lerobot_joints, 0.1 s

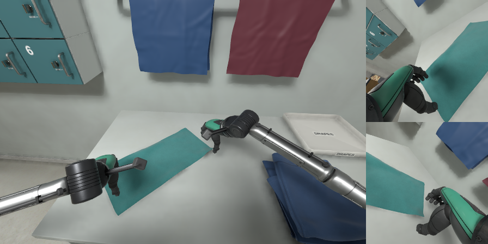R joints 59 32 -61 91 41 -56 26, 597 -46 84, 11 6 -99, 88 46 13, 69, tips 15 5 124, 21 89 126, 4 89 125, -12 90 122, -28 92 108. L joints 31 70 -48 140 19 -90 89, 401 253 85, 8 5 -100, -89 -45 -10, 70, tips 15 -4 124, 21 -89 126, 4 -89 125, -12 -90 122, -27 -90 109. Torso joints 264. Base. Head 6 31. Camera 135 9 531, 79 8 -61, 10 -100 -1
{"right_j1.pos": 58.8, "right_j2.pos": 31.5, "right_j3.pos": -60.5, "right_j4.pos": 91.3, "right_j5.pos": 40.9, "right_j6.pos": -56.3, "right_j7.pos": 26.3, "right_grip.pos": 72, "right_thumb_x.pos": 14.9, "right_thumb_y.pos": 4.6, "right_thumb_z.pos": 124.3, "right_index_x.pos": 20.9, "right_index_y.pos": 89.1, "right_index_z.pos": 125.7, "right_middle_x.pos": 4.1, "right_middle_y.pos": 89.0, "right_middle_z.pos": 125.3, "right_ring_x.pos": -12.4, "right_ring_y.pos": 90.0, "right_ring_z.pos": 121.6, "right_little_x.pos": -27.6, "right_little_y.pos": 91.5, "right_little_z.pos": 108.4, "left_j1.pos": 30.6, "left_j2.pos": 69.8, "left_j3.pos": -48.5, "left_j4.pos": 139.7, "left_j5.pos": 18.8, "left_j6.pos": -89.7, "left_j7.pos": 88.5, "left_grip.pos": 73, "left_thumb_x.pos": 15.2, "left_thumb_y.pos": -4.1, "left_thumb_z.pos": 124.2, "left_index_x.pos": 20.7, "left_index_y.pos": -89.2, "left_index_z.pos": 125.6, "left_middle_x.pos": 3.8, "left_middle_y.pos": -89.5, "left_middle_z.pos": 125.4, "left_ring_x.pos": -12.5, "left_ring_y.pos": -90.0, "left_ring_z.pos": 121.6, "left_little_x.pos": -27.1, "left_little_y.pos": -89.6, "left_little_z.pos": 109.0, "t1.pos": 264.2, "forward.pos": 0.0, "left.pos": 0.0, "turn_left.pos": 0.0, "pan.pos": 5.7, "tilt.pos": 31.5}

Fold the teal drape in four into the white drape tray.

{"right_j1.pos": 59.2, "right_j2.pos": 31.6, "right_j3.pos": -60.5, "right_j4.pos": 93.1, "right_j5.pos": 39.5, "right_j6.pos": -60.5, "right_j7.pos": 29.6, "right_grip.pos": 73, "right_thumb_x.pos": 15.0, "right_thumb_y.pos": 4.6, "right_thumb_z.pos": 124.3, "right_index_x.pos": 20.8, "right_index_y.pos": 88.9, "right_index_z.pos": 125.6, "right_middle_x.pos": 4.1, "right_middle_y.pos": 89.0, "right_middle_z.pos": 125.3, "right_ring_x.pos": -12.4, "right_ring_y.pos": 90.0, "right_ring_z.pos": 121.6, "right_little_x.pos": -27.8, "right_little_y.pos": 91.3, "right_little_z.pos": 108.5, "left_j1.pos": 31.4, "left_j2.pos": 71.3, "left_j3.pos": -46.8, "left_j4.pos": 138.5, "left_j5.pos": 23.0, "left_j6.pos": -86.1, "left_j7.pos": 85.9, "left_grip.pos": 73, "left_thumb_x.pos": 15.0, "left_thumb_y.pos": -3.5, "left_thumb_z.pos": 124.0, "left_index_x.pos": 20.5, "left_index_y.pos": -89.3, "left_index_z.pos": 125.5, "left_middle_x.pos": 4.0, "left_middle_y.pos": -89.5, "left_middle_z.pos": 125.3, "left_ring_x.pos": -12.3, "left_ring_y.pos": -89.2, "left_ring_z.pos": 121.8, "left_little_x.pos": -27.5, "left_little_y.pos": -91.3, "left_little_z.pos": 108.4, "t1.pos": 264.1, "forward.pos": 0.1, "left.pos": 0.2, "turn_left.pos": 0.0, "pan.pos": 5.7, "tilt.pos": 31.5}
